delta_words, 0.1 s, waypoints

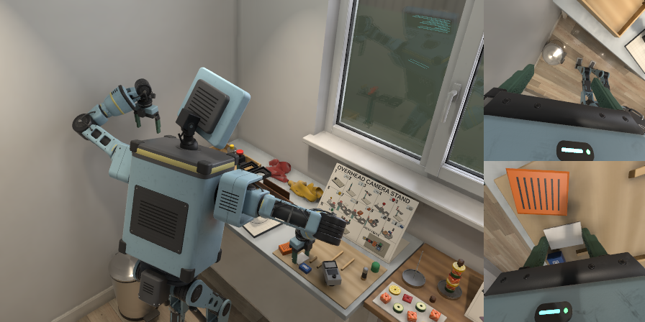R 258 1348 1277, 0 100 -1, 80 0 60, 65. L -456 964 1759, -1 100 1, 88 1 -47, 110. Base. Camera 1370, 0 55 83, 100 0 0

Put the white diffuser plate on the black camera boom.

R up 13 tipaway 1 ccw 1 close 10 L right 0 tipaway 0 B500500500
